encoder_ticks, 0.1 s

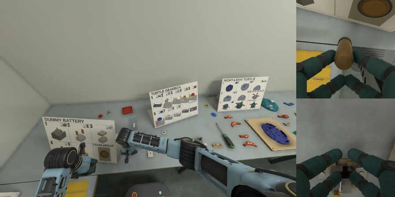R joints 36 -4 -77 71 34 -85 -19, 345 95 43, 0 0 -100, -1 100 0, 6, tips 19 -12 130, 19 10 131, -19 12 131, -19 -13 131. L joints -33 10 10 139 14 -106 97, 250 290 126, 0 0 -100, 10 -99 0, 16, tips 18 14 131, 19 -18 131, -19 -6 127, -19 5 128. Torso joints 840. Base. Camera 132 -5 742, 70 -6 -72, -8 -100 0
2456,1997,1168,2856,2435,1081,1833,6,19,-12,130,19,10,131,-19,12,131,-19,-13,131,1678,2158,2158,3624,2207,837,3149,16,18,14,131,19,-18,131,-19,-6,127,-19,5,128,840,0,0,2048

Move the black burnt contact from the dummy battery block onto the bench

2456,1997,1168,2856,2435,1081,1833,0,19,-7,129,19,4,128,-19,4,128,-19,-5,128,1678,2158,2158,3625,2207,837,3149,1,18,3,127,20,1,123,-19,3,123,-19,-3,124,840,0,0,2048
